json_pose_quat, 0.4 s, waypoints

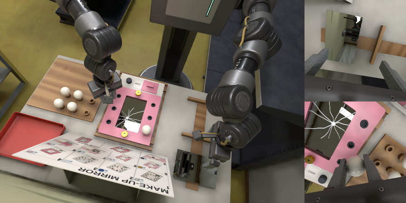R 563 -258 106, 0 0 -100, 67 -74 0, 35. L 698 147 146, 0 -1 -100, -100 9 0, 110. Base. Camera 899 -81 767, -48 0 -88, -18 98 10
{"right": {"position": [0.563, -0.258, 0.106], "rotation": [0.003, -0.933, -0.359, 0.000], "gripper": 0.035}, "left": {"position": [0.698, 0.147, 0.146], "rotation": [0.002, 0.675, -0.737, 0.003], "gripper": 0.110}, "base": [0.000, 0.000, 0.000]}

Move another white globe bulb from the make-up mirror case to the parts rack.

{"right": {"position": [0.557, -0.331, 0.099], "rotation": [-0.001, -0.934, -0.358, 0.002], "gripper": 0.029}}
